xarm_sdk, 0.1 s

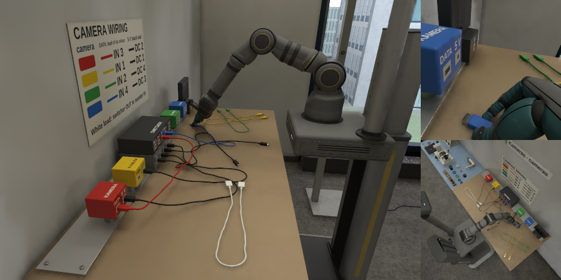R 582 -173 13, 56 -16 -82, -27 -96 0, 5, tips 13 27 105, 13 52 107, 6 37 62. Base. Camera 331 1072 495, 13 -90 -41, -99 -14 1
arm.set_servo_cartesian([581.5, -173.4, 12.5, -179.9, -35.3, -16.0])
arm.set_gripper_position(52)
arm.move_thumb(13.2, 27.0, 105.3)
arm.move_index(13.0, 52.2, 106.6)
arm.move_middle(5.6, 36.8, 61.9)
base.move(0.0, 0.0, 0.0)

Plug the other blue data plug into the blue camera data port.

arm.set_servo_cartesian([582.1, -172.1, 8.9, -179.6, -35.0, -16.1])
arm.set_gripper_position(0)
arm.move_thumb(14.7, 48.0, 96.2)
arm.move_index(17.0, 28.9, 96.4)
arm.move_middle(5.6, 36.8, 58.9)
